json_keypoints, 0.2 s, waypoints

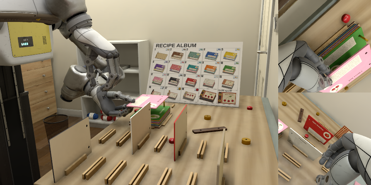R 566 -238 1055, -19 0 -98, 98 10 -19, 24, tips 15 31 134, 25 71 136, 7 71 135, -11 71 131. L 557 -15 929, 100 -2 6, -6 -9 99, 0, tips 17 -41 134, 26 -56 136, 7 -56 134, -11 -53 132. Base. Camera 912 -821 1198, -36 90 -25, 93 36 -4
{"right": {"points": [589.1, -238.3, 1172.5, 544.5, -240.1, 1059.0, 587.2, -235.9, 1050.6], "thumb": [15.3, 30.8, 134.0], "index": [24.6, 70.7, 135.5], "middle": [6.6, 70.7, 135.3], "ring": [-11.0, 71.0, 131.4]}, "left": {"points": [437.5, -13.1, 922.6, 556.7, -16.1, 939.2, 557.8, -14.4, 919.3], "thumb": [17.0, -41.2, 134.4], "index": [25.6, -55.9, 136.2], "middle": [6.7, -55.5, 134.1], "ring": [-11.4, -53.4, 131.6]}, "base": [0.0, 0.0, 0.000]}

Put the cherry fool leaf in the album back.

{"right": {"points": [559.2, -292.9, 1162.7, 525.6, -294.4, 1045.5, 568.9, -290.4, 1041.1], "thumb": [15.1, 30.2, 134.2], "index": [24.6, 70.9, 135.5], "middle": [6.5, 69.9, 135.6]}, "left": {"points": [437.1, -13.9, 921.6, 556.6, -16.4, 936.3, 557.4, -14.7, 916.4], "thumb": [17.5, -58.4, 128.3], "index": [23.0, -44.2, 131.2], "middle": [6.5, -53.6, 133.2], "ring": [-11.2, -50.3, 130.3]}, "base": [0.0, 0.1, 0.000]}
